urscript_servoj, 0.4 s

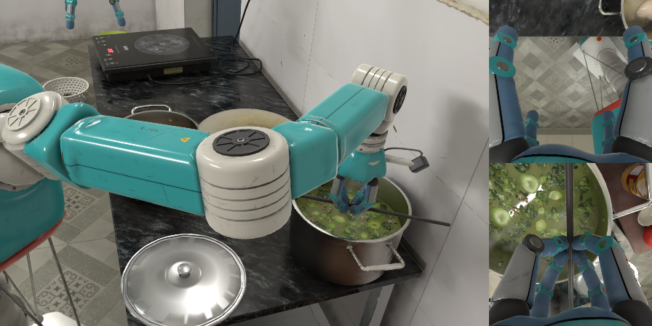R joints 123 120 -121 92 -79 88 26, 319 -651 159, 1 0 -100, -83 56 -1, 7, tips 0 -10 122, 10 0 122, 0 10 122, -10 0 122. L joints 126 28 -82 68 -57 98 -22, 452 -5 323, 0 0 -100, 0 -100 0, 126, tips 0 73 123, 73 0 123, 0 -73 123, -73 0 123. Torso joints 319. Camera -316 -740 673, 74 34 -58, 45 -89 5
servoj([2.1402, 2.0864, -2.1129, 1.5997, -1.3793, 1.5366, 0.4571]) # right
rq_move(240) # right
set_thumb([0.000, -0.010, 0.122]) # right
set_index([0.010, 0.000, 0.122]) # right
set_middle([0.000, 0.010, 0.122]) # right
set_ring([-0.010, 0.000, 0.122]) # right
servoj([2.2063, 0.4941, -1.4305, 1.1804, -1.0033, 1.7076, -0.3920]) # left
rq_move(0) # left
set_thumb([0.000, 0.073, 0.123]) # left
set_index([0.073, 0.000, 0.123]) # left
set_middle([0.000, -0.073, 0.123]) # left
set_ring([-0.073, 0.000, 0.123]) # left
set_torso([0.319])

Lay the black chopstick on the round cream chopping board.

servoj([2.1090, 1.9063, -2.0772, 1.6900, -1.2985, 1.4801, 0.6942]) # right
rq_move(255) # right
set_thumb([0.000, 0.001, 0.115]) # right
set_index([-0.007, 0.000, 0.112]) # right
set_middle([0.000, -0.007, 0.111]) # right
set_ring([0.008, 0.000, 0.111]) # right
